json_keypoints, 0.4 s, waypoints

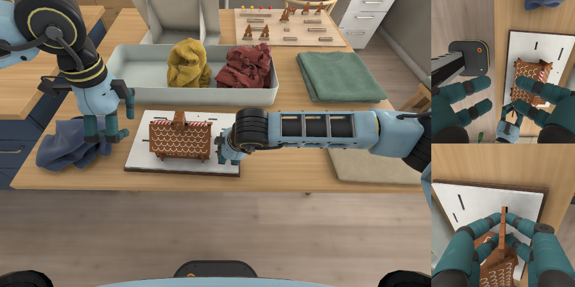R 452 -30 70, 36 18 -92, -93 6 -36, 0, tips 19 -8 131, 19 8 130, -19 9 130, -19 -7 131. L 395 202 245, 1 -1 -100, 100 0 1, 29, tips 19 22 109, 19 -22 109, -19 -22 109, -19 22 109. Base. Head 0 55. Camera 124 2 579, 57 0 -82, 0 -100 0
{"right": {"points": [408.4, -51.7, 179.9, 461.0, -31.0, 73.6, 442.4, -29.7, 66.5], "thumb": [18.7, -7.7, 130.9], "index": [18.6, 8.5, 129.9], "middle": [-18.6, 8.8, 129.9], "ring": [-18.6, -7.5, 130.7]}, "left": {"points": [394.0, 202.8, 364.9, 419.5, 202.2, 245.2, 371.0, 202.1, 244.7], "thumb": [18.6, 22.3, 109.1], "index": [18.6, -22.5, 109.2], "middle": [-18.6, -22.5, 109.2], "ring": [-18.6, 22.5, 109.3]}, "base": [0.0, 0.0, 0.000], "head": [0.000, 0.961]}

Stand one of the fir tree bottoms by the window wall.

{"right": {"points": [409.8, -52.8, 179.3, 462.4, -31.9, 73.0, 443.8, -30.7, 65.9], "thumb": [18.7, 5.0, 124.7], "index": [18.6, -13.4, 118.0], "middle": [-18.6, -11.6, 118.9], "ring": [-18.6, 11.8, 120.4]}, "left": {"points": [395.8, 202.1, 364.2, 420.0, 202.3, 244.2, 371.8, 202.1, 244.2], "thumb": [18.6, 22.0, 109.1], "index": [18.6, -22.6, 109.0], "middle": [-18.6, -22.2, 109.0], "ring": [-18.6, 22.2, 109.1]}, "base": [0.0, 0.2, 0.000]}
